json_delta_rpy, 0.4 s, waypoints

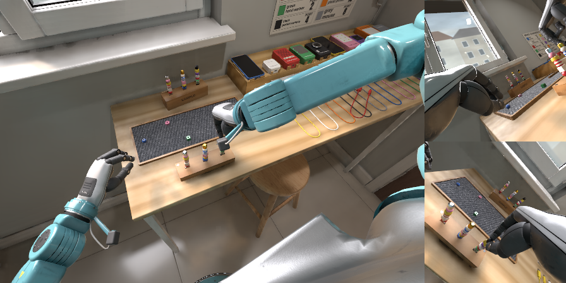R 439 -224 101, 1 0 -100, 100 -3 1, 0, tips 15 37 124, 16 59 125, 7 44 63. L 519 22 55, 50 -64 -59, -54 30 -79, 2, tips 15 -38 124, 21 -55 125, 4 -56 125. Base. Camera 165 -36 526, 52 -29 -80, -49 -87 0

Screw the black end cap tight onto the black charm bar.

{"right": {"position": {"x": 0.1, "y": 0.1, "z": -0.9}, "rotation": {"roll": -0.3, "pitch": 0.1, "yaw": -15.7}, "thumb": {"thumb_x": 1.2, "thumb_y": 7.4, "thumb_z": -2.1}, "index": {"index_x": 1.0, "index_y": -6.3, "index_z": -2.1}, "middle": {"middle_x": -0.1, "middle_y": 0.0, "middle_z": -0.1}}, "left": {"position": {"x": 0.1, "y": -0.1, "z": -0.2}, "grip": 0.02, "thumb": {"thumb_x": -0.1, "thumb_y": -0.5, "thumb_z": 0.0}, "index": {"index_x": 0.0, "index_y": -0.8, "index_z": -0.6}, "middle": {"middle_x": 0.0, "middle_y": 0.6, "middle_z": -0.5}}, "base": {"forward": 0.0, "left": 0.6, "turn_left": 0.0}}
